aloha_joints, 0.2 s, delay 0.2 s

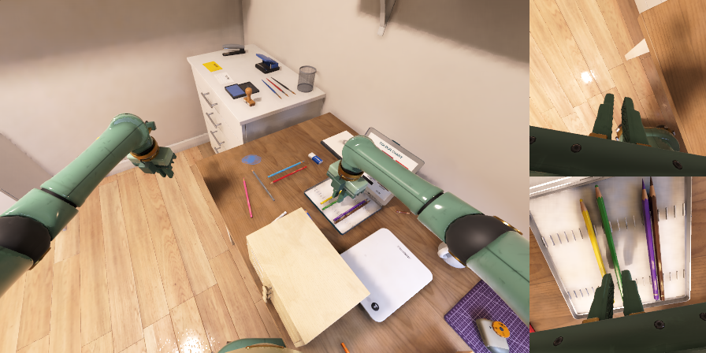R joints 53 26 -53 66 81 -103 118, 548 -243 36, 1 -1 -100, -84 -54 0, 12. L joints 52 34 -41 71 78 -100 43, 593 317 101, 20 -3 -98, -13 -99 0, 12. Torso joints 344. Base. Head 0 50. Camera 141 0 626, 64 0 -77, 0 -100 0
[0.915, 0.586, -0.717, 1.237, 1.363, -1.743, 0.750, 0.11, 0.923, 0.455, -0.922, 1.148, 1.418, -1.798, 2.061, 0.11, 0.344, 0.000, 0.000, 0.000, 0.001, 0.873]

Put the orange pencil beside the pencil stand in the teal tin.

[0.915, 0.586, -0.717, 1.237, 1.363, -1.743, 0.751, 0.11, 1.006, 0.549, -0.960, 1.452, 1.510, -2.075, 2.273, 0.11, 0.344, 0.000, 0.000, 0.000, 0.001, 0.873]
